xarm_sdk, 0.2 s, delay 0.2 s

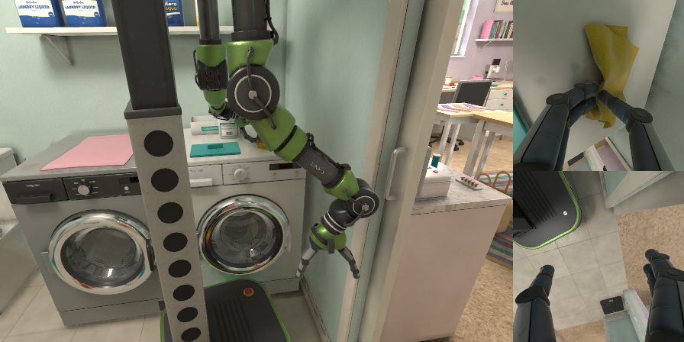R 253 -287 731, 7 -3 -100, 94 -34 8, 126, tips 0 -75 146, 12 74 147, -12 74 147. L 311 454 883, 50 -12 -86, 82 -24 52, 0, tips 0 7 146, 12 -7 148, -12 -6 147. Base. Camera -101 -761 1282, 29 87 -41, 95 -33 -2
right.set_servo_cartesian([253.4, -287.1, 730.7, 175.6, 0.2, 70.0])
right.set_gripper_position(850)
right.move_thumb(0.0, -74.9, 145.6)
right.move_index(11.5, 73.7, 146.7)
right.move_middle(-11.5, 73.7, 146.7)
left.set_servo_cartesian([311.4, 453.6, 883.2, 149.0, -1.1, 74.7])
left.set_gripper_position(0)
left.move_thumb(0.0, 7.4, 146.0)
left.move_index(11.5, -7.1, 147.6)
left.move_middle(-11.5, -6.3, 146.8)
base.move(0.0, 0.0, 0.0)

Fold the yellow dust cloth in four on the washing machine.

right.set_servo_cartesian([253.5, -287.2, 730.7, 175.6, 0.2, 70.0])
right.move_index(11.5, 73.6, 146.8)
right.move_middle(-11.5, 73.6, 146.8)
left.set_servo_cartesian([320.0, 452.5, 898.4, 152.5, -1.1, 74.6])
left.move_thumb(0.0, -2.4, 141.8)
left.move_index(11.5, 1.6, 143.9)
left.move_middle(-11.5, 0.7, 143.7)
base.move(0.2, -0.1, 0.0)
